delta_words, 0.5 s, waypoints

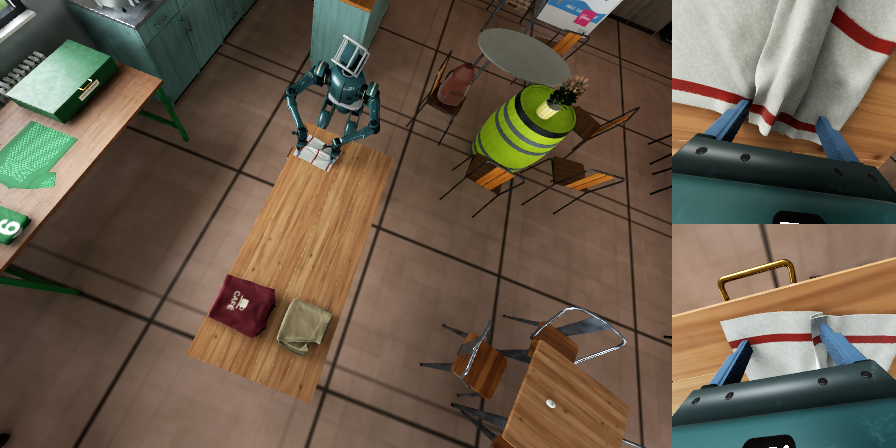R 8 1927 1354, 0 100 2, 35 -2 94, 94. L 269 1926 1298, 2 100 8, 35 -8 93, 94. Base. Camera 2724, 14 93 35, 99 -15 0

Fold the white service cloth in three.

R left 6 up 27 near 4 tipnear 1 close 25 L left 8 up 24 near 15 tipnear 2 cw 2 close 25 B500500500
